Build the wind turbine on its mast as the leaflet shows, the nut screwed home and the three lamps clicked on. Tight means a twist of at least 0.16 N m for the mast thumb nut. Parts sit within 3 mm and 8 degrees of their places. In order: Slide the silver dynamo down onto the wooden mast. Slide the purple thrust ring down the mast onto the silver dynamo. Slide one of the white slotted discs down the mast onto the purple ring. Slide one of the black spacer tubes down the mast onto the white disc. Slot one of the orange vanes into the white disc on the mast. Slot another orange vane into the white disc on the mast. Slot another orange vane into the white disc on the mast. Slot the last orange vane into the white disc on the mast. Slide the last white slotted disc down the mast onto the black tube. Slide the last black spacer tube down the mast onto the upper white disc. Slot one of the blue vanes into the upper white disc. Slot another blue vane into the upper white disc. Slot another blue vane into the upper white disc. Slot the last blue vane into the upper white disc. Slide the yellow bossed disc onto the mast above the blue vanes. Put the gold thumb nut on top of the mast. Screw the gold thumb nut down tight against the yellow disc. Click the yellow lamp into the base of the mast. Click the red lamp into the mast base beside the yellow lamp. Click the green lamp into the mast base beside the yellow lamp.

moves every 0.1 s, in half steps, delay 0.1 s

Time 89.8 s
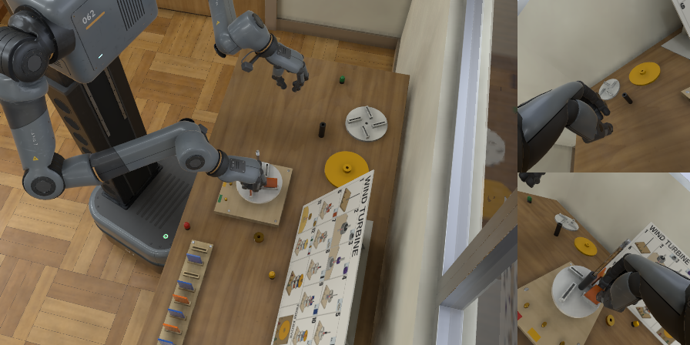C560 R493805416510599502599490496000t517539623i524554624m506553624r486543556e375770404 L519795490502600500401502513014t517468623i525438624m506437624r487460567e462757575

R498504500
R504504499500490500500
R509502496500476500500
R513500493500462500500
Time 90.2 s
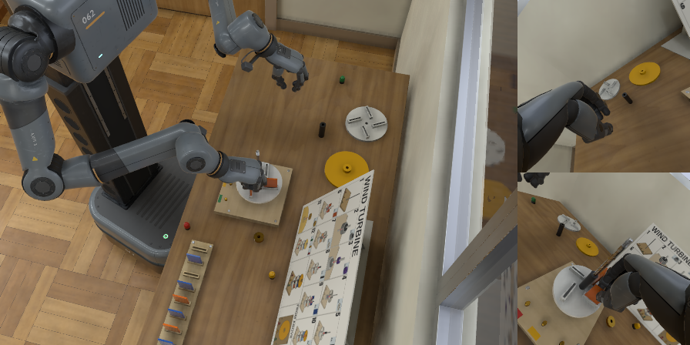C560 R493805415510599503599490504000t517539623i524554624m506553624r486543556e376769401 L519795490502600500401502513014t517468623i525438624m506437624r487460567e462757575

R515500493500452500500
R517498495500446500500
R517498495502442500500
R518498497502442500500
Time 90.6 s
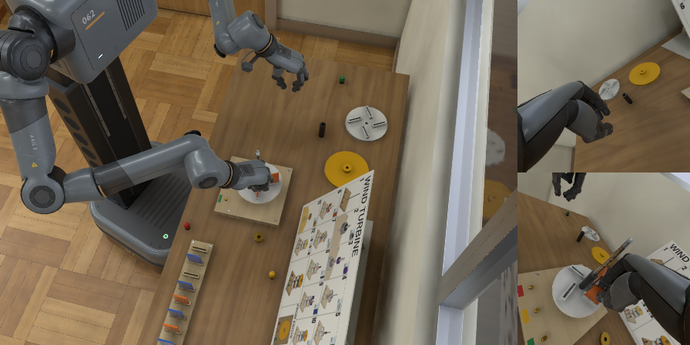C560 R497805414508599506590490542000t517539623i524554624m506553624r486543556e383759387 L519795490502600500401502513014t517468623i525438624m506437624r487460567e462757575

R518500499500446500500
R516500501500452500500
R515498503502460502500t505527487i499484493m500488493
R509500502502474502500t502513495i499493497m500494497
